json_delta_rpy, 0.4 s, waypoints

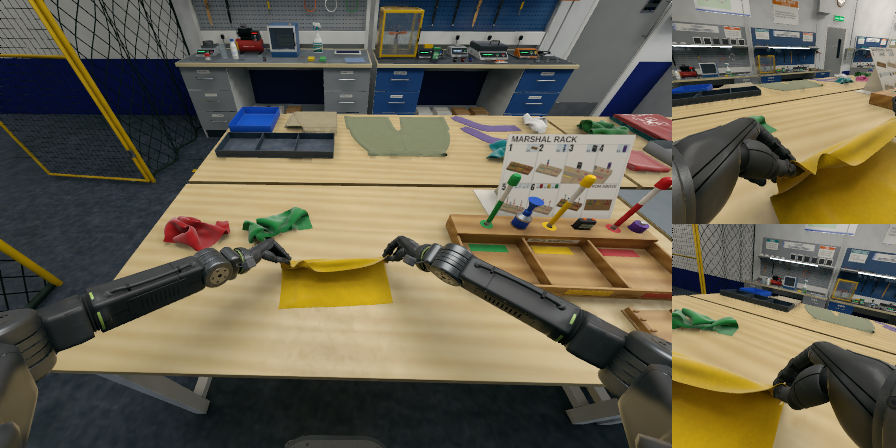R 555 -144 80, 12 52 -84, 99 -2 13, 0, tips 12 37 104, 18 46 105, 3 45 104, -11 40 102, -23 42 92. L 554 140 71, 5 -66 -75, -98 10 -15, 0, tips 13 -36 105, 18 -44 106, 2 -41 106, -11 -38 102, -23 -39 92. Base. Head 0 45. Camera 136 0 635, 70 0 -71, 0 -100 0

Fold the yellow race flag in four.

{"right": {"position": {"x": -43.8, "y": 0.8, "z": -15.9}, "rotation": {"roll": -3.7, "pitch": -5.7, "yaw": -0.3}, "thumb": {"thumb_x": 1.4, "thumb_y": 9.0, "thumb_z": -3.3}, "index": {"index_x": -0.6, "index_y": -6.6, "index_z": -2.3}, "middle": {"middle_x": 0.3, "middle_y": -1.0, "middle_z": -0.3}, "ring": {"ring_x": 0.0, "ring_y": 0.4, "ring_z": 0.0}, "little": {"little_x": 0.1, "little_y": 0.5, "little_z": 0.0}}, "left": {"position": {"x": -43.1, "y": 2.0, "z": -20.5}, "rotation": {"roll": 6.7, "pitch": -7.2, "yaw": -1.2}, "thumb": {"thumb_x": 1.2, "thumb_y": -15.5, "thumb_z": -5.6}, "index": {"index_x": -1.2, "index_y": 8.6, "index_z": -3.2}, "middle": {"middle_x": 1.3, "middle_y": 5.1, "middle_z": -2.5}, "ring": {"ring_x": 0.0, "ring_y": 0.2, "ring_z": -0.1}, "little": {"little_x": 0.0, "little_y": -0.1, "little_z": 0.0}}, "base": {"forward": 0.0, "left": 0.1, "turn_left": 0.0}}
